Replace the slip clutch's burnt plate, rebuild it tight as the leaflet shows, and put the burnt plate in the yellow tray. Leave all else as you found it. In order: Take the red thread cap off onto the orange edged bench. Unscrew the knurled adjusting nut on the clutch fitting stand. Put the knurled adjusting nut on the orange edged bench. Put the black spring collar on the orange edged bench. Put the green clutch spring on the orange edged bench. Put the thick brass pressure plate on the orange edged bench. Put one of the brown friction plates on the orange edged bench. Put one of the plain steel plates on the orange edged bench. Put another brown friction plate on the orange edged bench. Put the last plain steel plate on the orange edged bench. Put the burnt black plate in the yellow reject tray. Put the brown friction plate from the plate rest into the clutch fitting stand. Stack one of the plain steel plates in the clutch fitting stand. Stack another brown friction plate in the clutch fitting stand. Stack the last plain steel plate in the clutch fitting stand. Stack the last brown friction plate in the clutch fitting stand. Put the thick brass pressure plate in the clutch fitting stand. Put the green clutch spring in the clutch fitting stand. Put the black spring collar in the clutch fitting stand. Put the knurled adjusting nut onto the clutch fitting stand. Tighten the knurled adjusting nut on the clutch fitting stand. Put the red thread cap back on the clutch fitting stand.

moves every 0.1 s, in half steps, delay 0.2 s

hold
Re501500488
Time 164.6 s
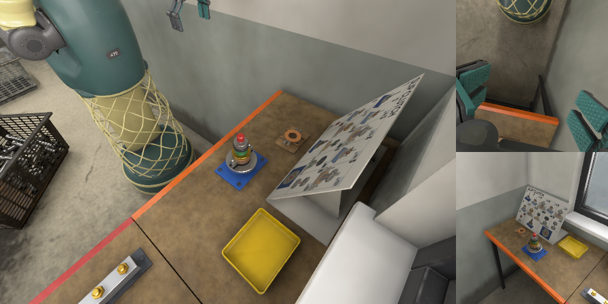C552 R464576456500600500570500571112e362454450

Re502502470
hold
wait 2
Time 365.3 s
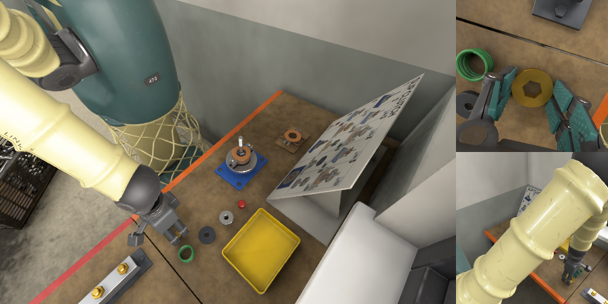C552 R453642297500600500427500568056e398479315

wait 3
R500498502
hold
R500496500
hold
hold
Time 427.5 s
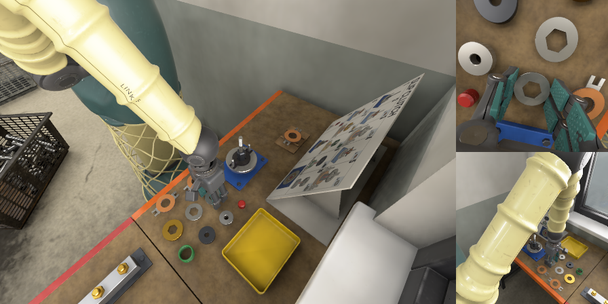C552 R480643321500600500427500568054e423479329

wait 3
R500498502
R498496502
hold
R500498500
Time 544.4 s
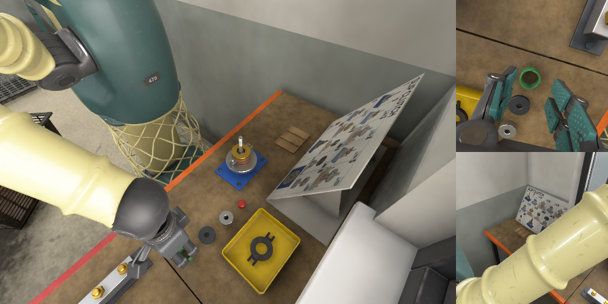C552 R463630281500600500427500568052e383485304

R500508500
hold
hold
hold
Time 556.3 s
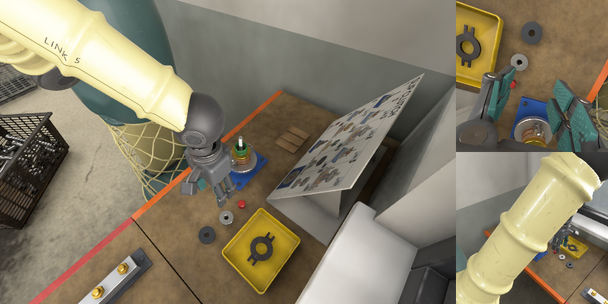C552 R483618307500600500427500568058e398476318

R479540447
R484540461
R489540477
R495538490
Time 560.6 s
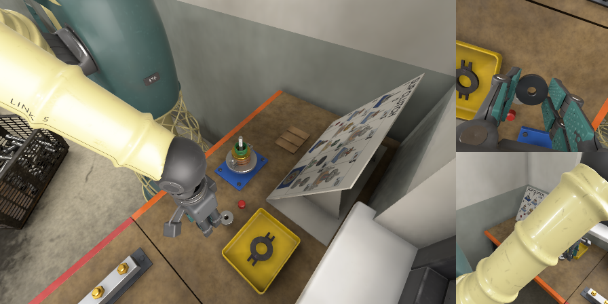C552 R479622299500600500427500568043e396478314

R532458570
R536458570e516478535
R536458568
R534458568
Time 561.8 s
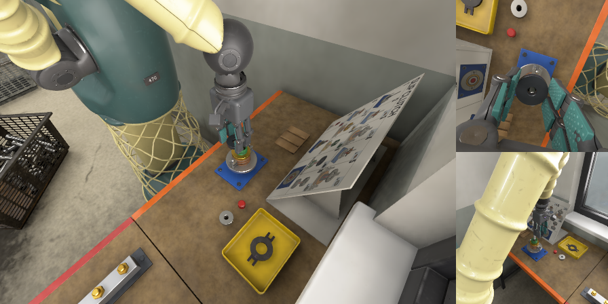C552 R499601341500600500427500568043e408465338

R511504521500500500500
R505508512
R502508506
R498508502
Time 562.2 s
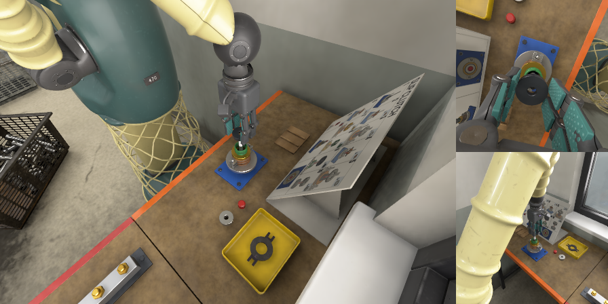C552 R503602347500600500427500568043e412465342

R498508502
hold
R502502500
hold
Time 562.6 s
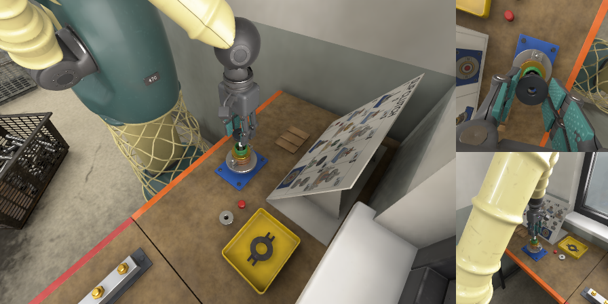C552 R502604348500600500427500568043e414465343

hold
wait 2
R500500502
R500502500
R500504500
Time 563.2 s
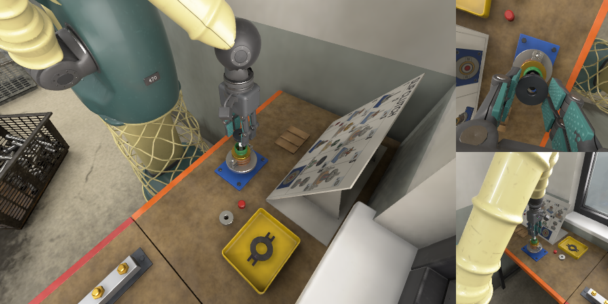C552 R503605348500600500427500568043e414465343

R500504500
R500502500
R500502500
R500502500
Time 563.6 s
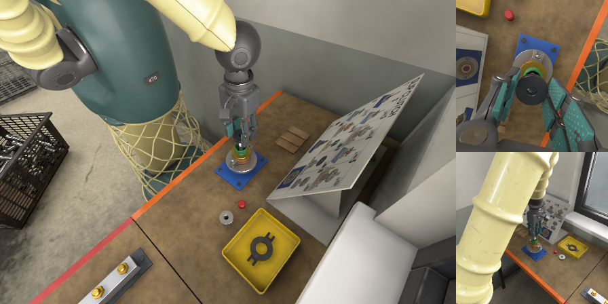C552 R503606347500600500427500568043e415466343

R500502500
R500504500
hold
R502504500
R502502500
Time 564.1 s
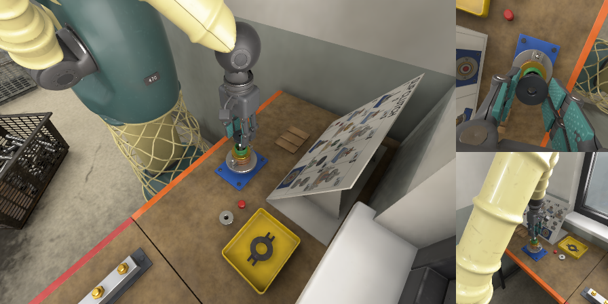C552 R502606347500600500427500568043e415466342

R500502500
R500502500
R500504500
R500504500
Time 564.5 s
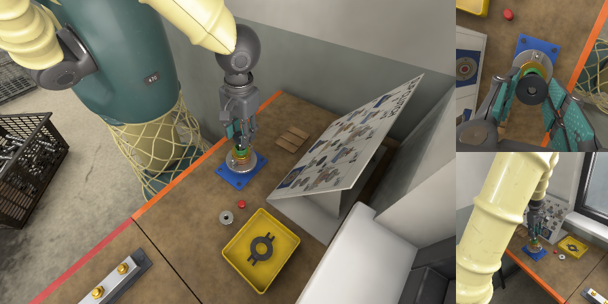C552 R502607347500600500427500568043e416466342

R500506500
R500508500
R500508500
R500508500
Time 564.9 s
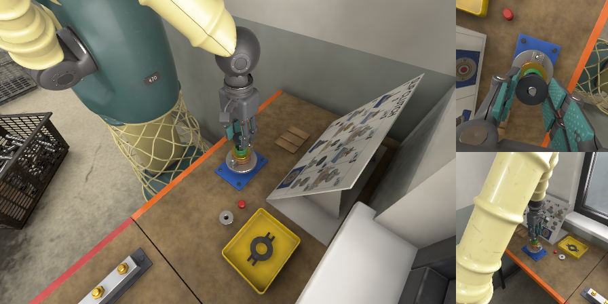C552 R502608347500600500427500568043e416467342

R500508500e502506492
R500508500
R500508500
R500508500
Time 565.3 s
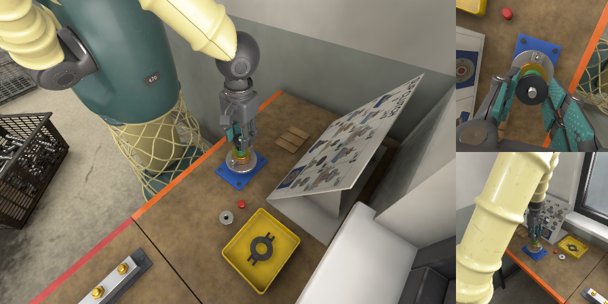C552 R502610347500600500427500568043e417468341

R500508502
R500508502
R500508502
R500506502
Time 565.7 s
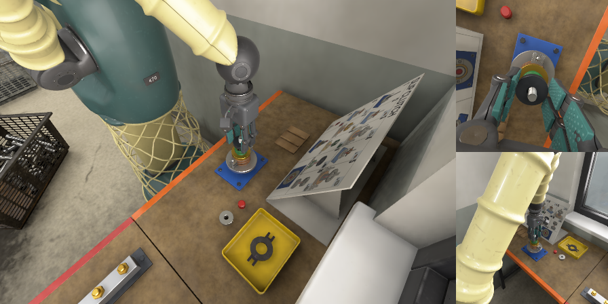C552 R502612347500600500427500568043e419469341

R500506500
R500504500
R502504500
hold
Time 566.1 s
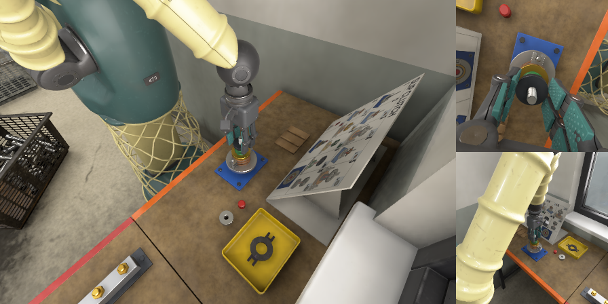C552 R502614347500600500427500568043e420469341

R500502500
R500502500
R500502500
R500502500
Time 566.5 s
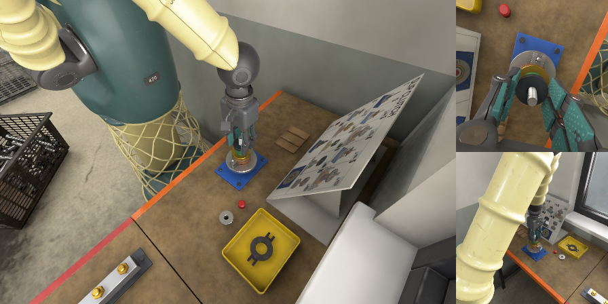C552 R502615347500600500427500568043e420469341

R500502500
R500502500
hold
hold
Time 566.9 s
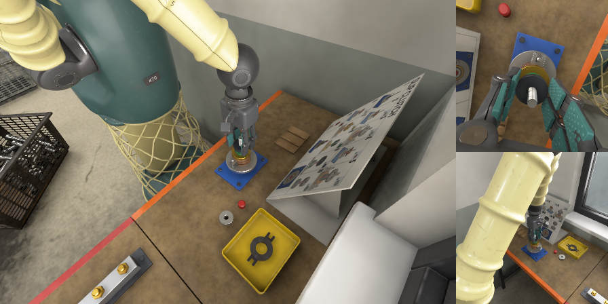C552 R502615347500600500427500568043e421470341

R500502500
hold
R500504500
R500506500
R500500500
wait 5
R500500500500500500514
R500500500500500500513
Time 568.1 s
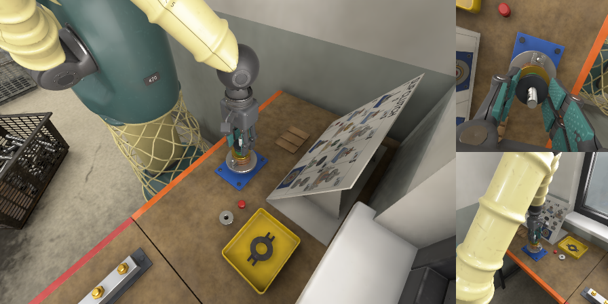C552 R502616347500600500427500568043e421470341

hold
hold
hold
hold
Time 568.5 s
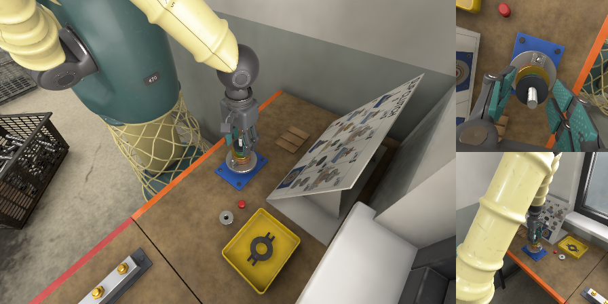C552 R502616347500600500427500568056e421470341

R500498500
R500496500
R498494500
hold
R500498500
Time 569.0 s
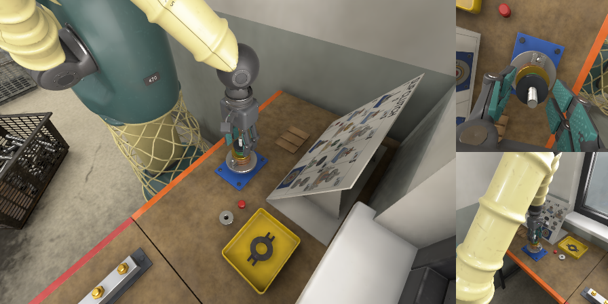C552 R502615347500600500427500568056e420469341

hold
hold
R500492502
R500480504
R500464500
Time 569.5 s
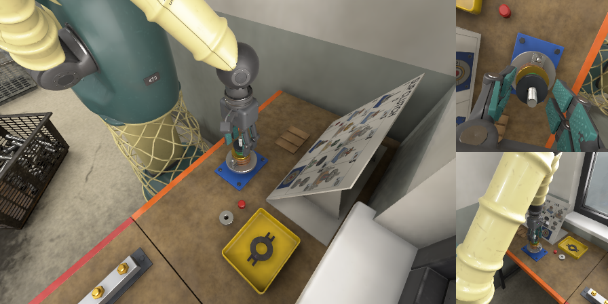C552 R502614347500600500427500568056e420469341

R498454496
R495456484
R492466471500500500503
R487482453
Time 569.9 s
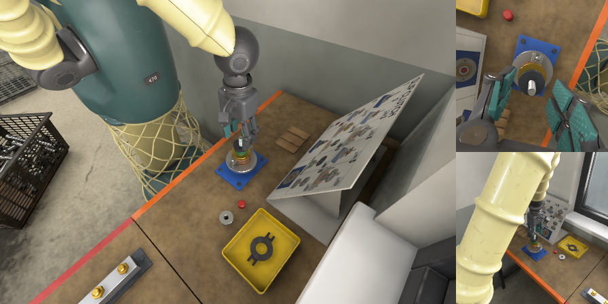C552 R502605346500600500427500568056e413466341

R484496439500500502493
R484510431
R484524427500500500500
R484540425
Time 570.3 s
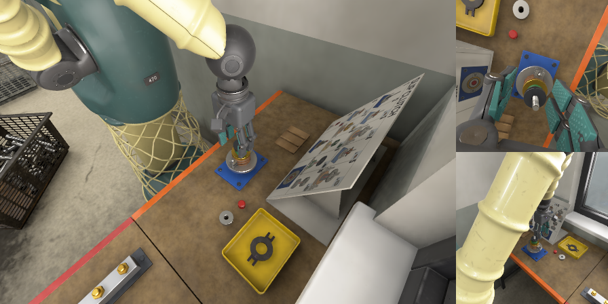C552 R498604333500600500427500568052e408467334

R482554425
R478556431
R476554436
R477552441
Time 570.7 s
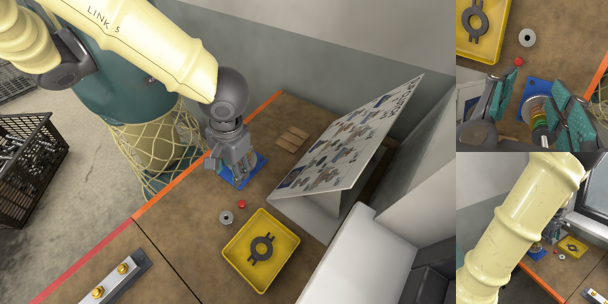C552 R494614317500600501427499568052e407474324

R481554443
R488552457
R492546473
R495540488
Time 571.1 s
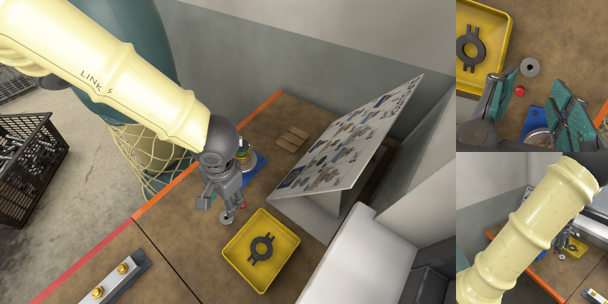C552 R490626305500600501427500568052e408481316

R498534496
R500526502
R502516504
R502508502
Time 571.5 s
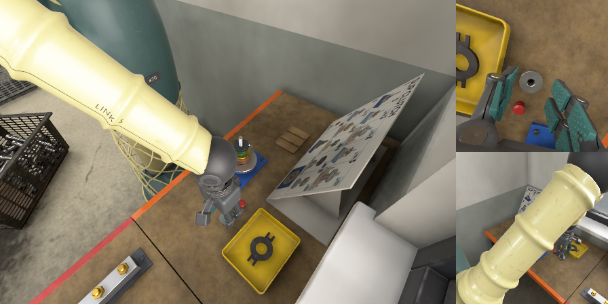C552 R489634303500600500427500568052e411484314

hold
hold
hold
R500500502
R500504502e498504494
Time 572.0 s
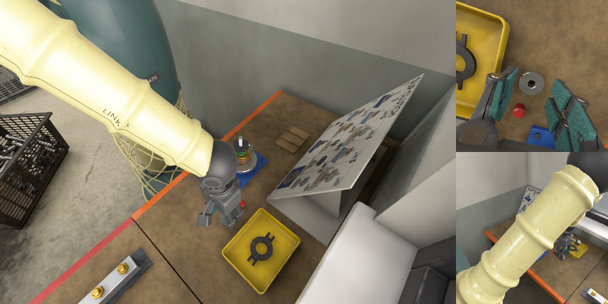C552 R490635303500600500427500568052e413485314

R500510500
R500514500500500500503
R500516500
R502516500
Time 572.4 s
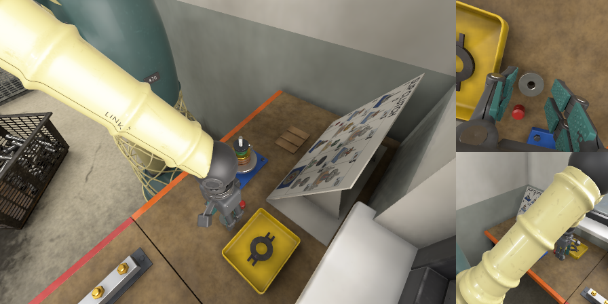C552 R490637303500600500427500568053e414487313

R500516500500500500495
R500516500
R500512500
R500506500
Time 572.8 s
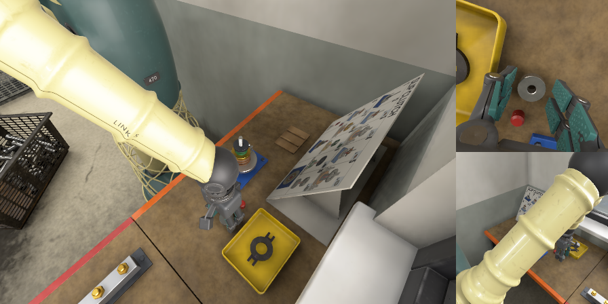C552 R490641303500600500427500568051e416488313

hold
hold
R500500500500500500480
hold
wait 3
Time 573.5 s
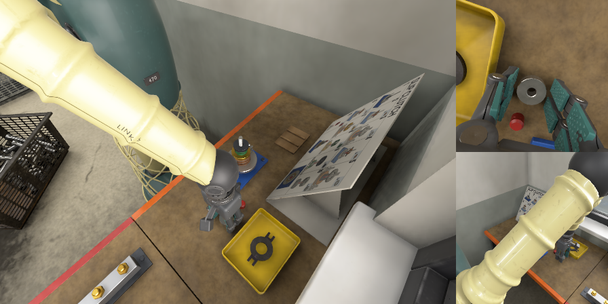C552 R490642303500600500427500568050e417489312

hold
hold
hold
hold
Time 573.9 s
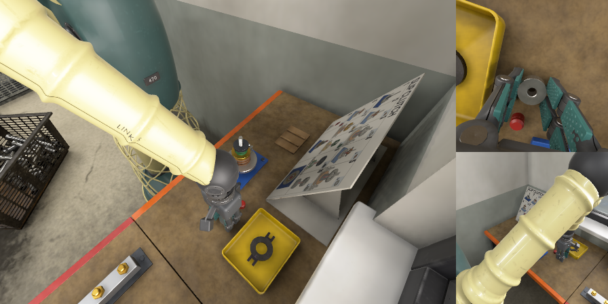C552 R490642303500600500427500568037e417489312

R500500500500500500504
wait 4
R500496500
R500490500
R500476500
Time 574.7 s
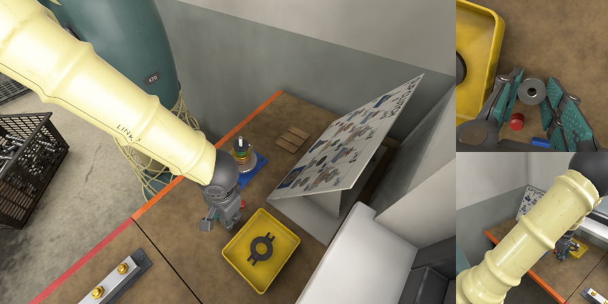C552 R490642303500600500427500568037e417489312

R500462502
R500448500
R502442500
R502440508
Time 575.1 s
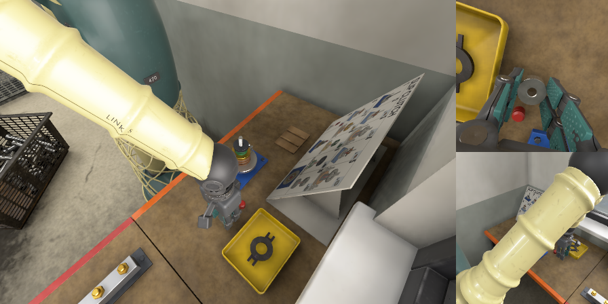C552 R490634303500600500427500568037e412485314

R503440520
R508442539
R513444555
R516446563
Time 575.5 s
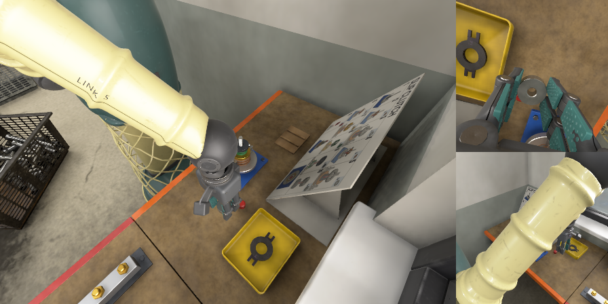C552 R490621307500600500427500568037e406478318

R518446565
R520442567
R522442569
R522452567e500478534
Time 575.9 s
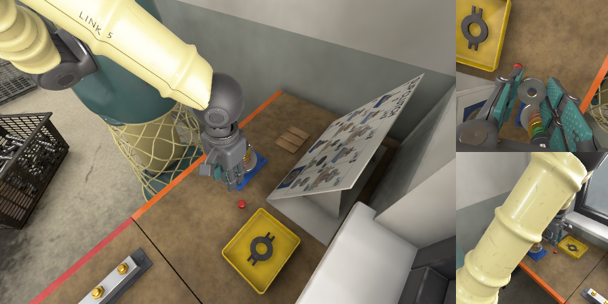C552 R494609322500600500427500568037e406470328

R520466563
R518482561
R518492561
R517498555
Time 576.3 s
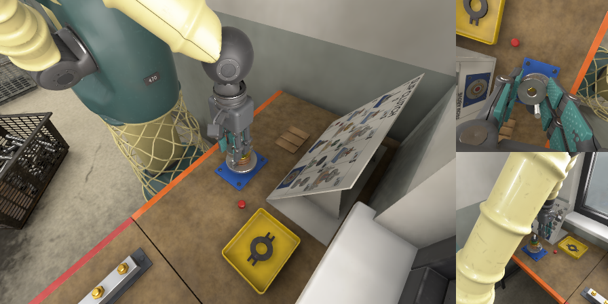C552 R499601336500600500427500568037e407466336

R511502545
R508506533
R507506518
R505508510
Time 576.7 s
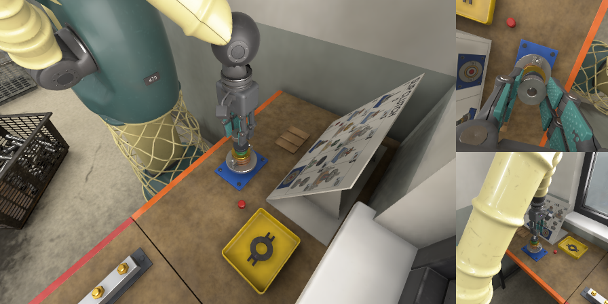C552 R502601345500600500427500568037e411465341

R502508506
R500506504
hold
R500500500
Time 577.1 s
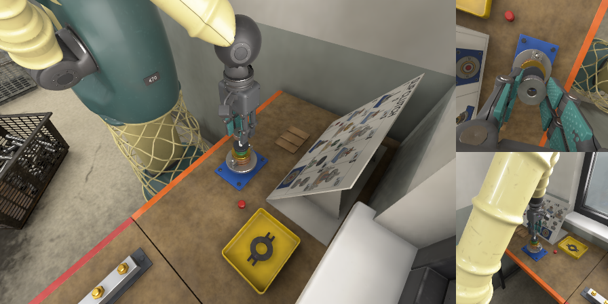C552 R502603348500600500427500568037e413465342

R500500500
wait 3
R500500500
R500502500
R500504500
hold
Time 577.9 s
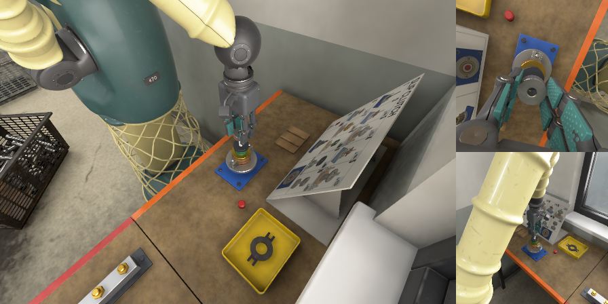C552 R502604348500600500427500568037e414465342

R500502502
R500502502
R500502500
R500502500
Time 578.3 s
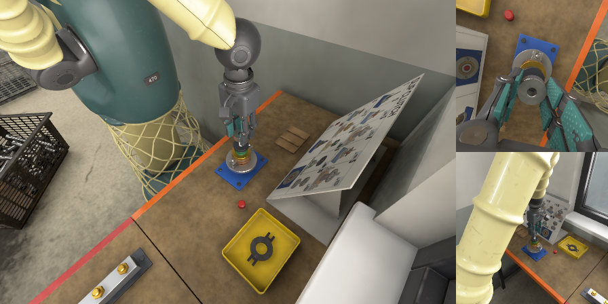C552 R502605348500600500427500568037e414466342

R500502500
R500502500
R500502500
R500502500
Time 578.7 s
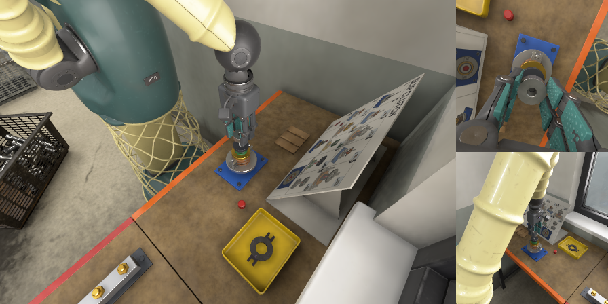C552 R502605348500600500427500568037e414466342

R500504502
R498504502
R498502500
R500502500
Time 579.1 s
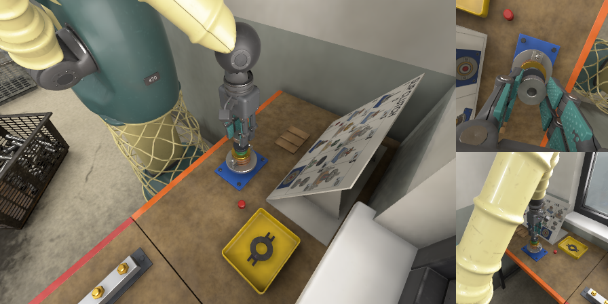C552 R502606348500600500427500568037e415466342

R502504500
R502504500
R500504502
R500504502
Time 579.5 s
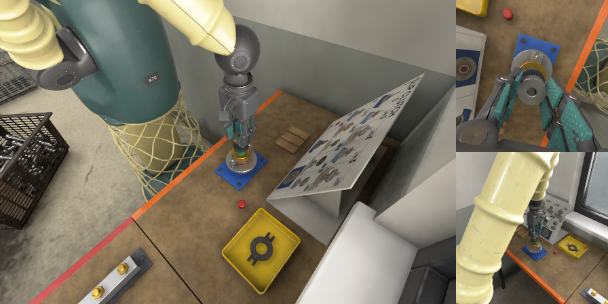C552 R502607347500600500427500568037e416467342

R500506502
R500506500
R500504500
hold
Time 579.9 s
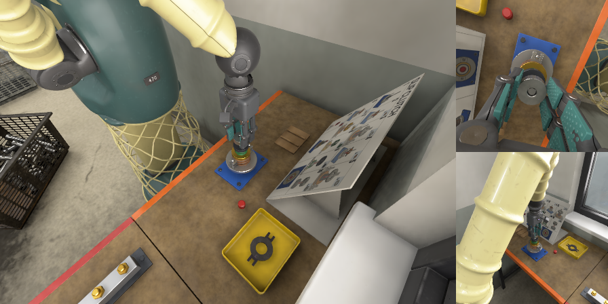C552 R502609348500600500427500568037e417467342

R500500502
R502502500
R502502500
R500502500
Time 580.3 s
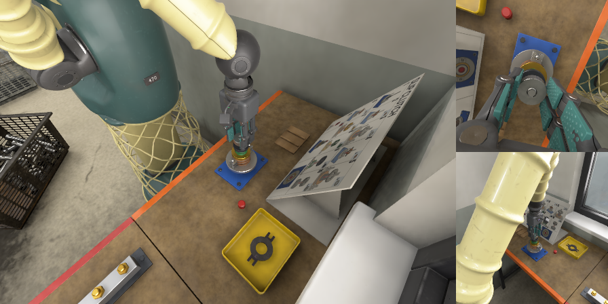C552 R503609348500600500427500568037e417467342

R500502500
hold
R500502502
R500502502
